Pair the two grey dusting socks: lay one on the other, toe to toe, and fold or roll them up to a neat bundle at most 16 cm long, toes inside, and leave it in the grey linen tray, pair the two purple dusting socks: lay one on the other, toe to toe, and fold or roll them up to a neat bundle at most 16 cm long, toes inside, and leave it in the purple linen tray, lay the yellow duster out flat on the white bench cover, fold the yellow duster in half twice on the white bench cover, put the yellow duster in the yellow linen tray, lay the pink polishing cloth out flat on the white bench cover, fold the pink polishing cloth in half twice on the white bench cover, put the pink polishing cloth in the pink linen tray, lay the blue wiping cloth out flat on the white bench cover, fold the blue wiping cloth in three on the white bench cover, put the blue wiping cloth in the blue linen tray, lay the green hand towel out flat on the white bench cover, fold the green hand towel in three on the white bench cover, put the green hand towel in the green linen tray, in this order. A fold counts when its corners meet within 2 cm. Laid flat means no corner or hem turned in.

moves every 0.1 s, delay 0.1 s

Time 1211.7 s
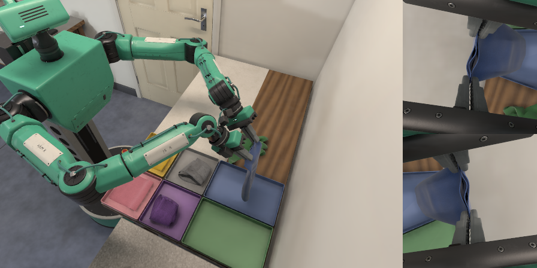C551 R549678363575564484559424472003e424651333 L557678381560564452441576528003e496658494

R530511485 L531509485499500497500
R526512487499500497500e516508525 L527510486
R521511490 L522512489499500498500
R516512492499500498500 L517513491499500498500
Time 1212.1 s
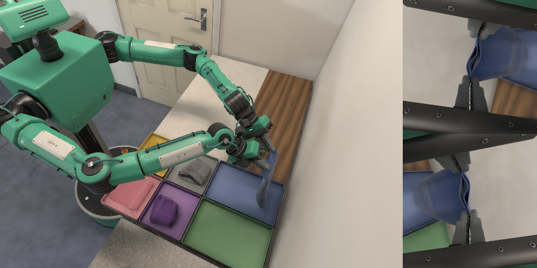C551 R560682358576562483557422473003e428653340 L569682376562562452443578527003e495659486

R511513494 L513513494
R508512495 L510512496
R504509497 L505509497
R501507498 L502506499
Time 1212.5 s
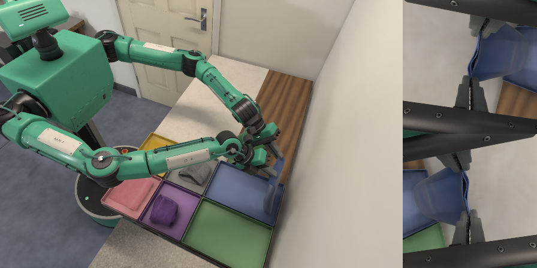C551 R567688355577561483556421474003e432656347 L575688373562561451444579527003e493662480

L500502500
hold
R498498501
hold
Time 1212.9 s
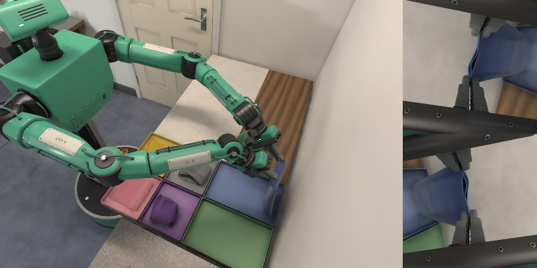C551 R567690354577561483556421474003e432657348 L576690372562561451444579526003e493663479

hold
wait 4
R502498498500500498500 L503499498499500499500
R507499495499500497500 L507500495499500498500
R512501492498500497500 L512501492498500496500
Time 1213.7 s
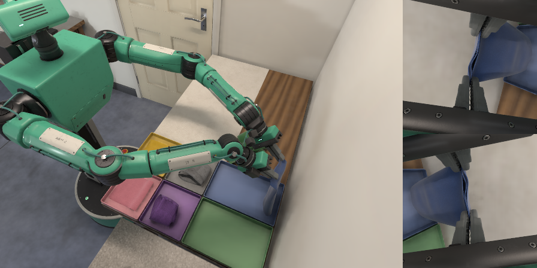C551 R569690353578560483555420474003e432657348 L578690372563560451445579526003e493663478

R514502491498500496500 L514501491498499496500
R512501492 L512500493498499496500
R507501494499501497500 L508500495499500497500
R500504499 L501503498
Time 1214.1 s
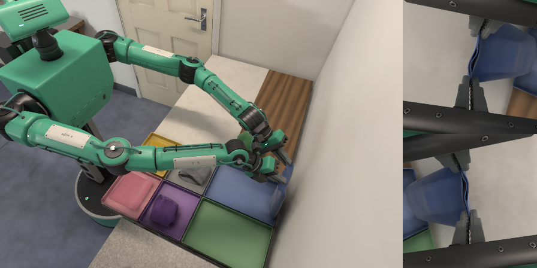C551 R575691350581556481551418476003e437659360 L584691368566555449449583524003e490663470

R493509502500500500500 L494508501500500500500
R487512504501500502500 L488512504501500502500
R483513505501500503500 L486514507502500503500
R480513508501500503500 L483514509502500503500
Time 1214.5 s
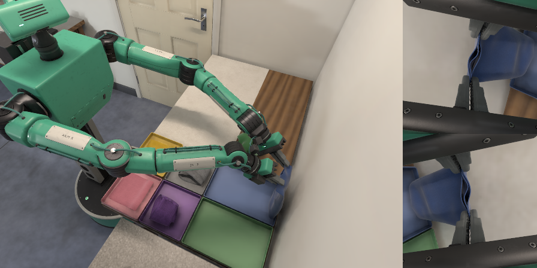C551 R573695350580557481552418475003e436661357 L582695369565557450448582524003e491665472

R479514509502500504500 L480514509501500504500e504505514
R477515510502500504500e492505482 L478515511502500504500
R477515511502500504500 L478515511502500505500
R478514510502499505500 L478516510502500505500
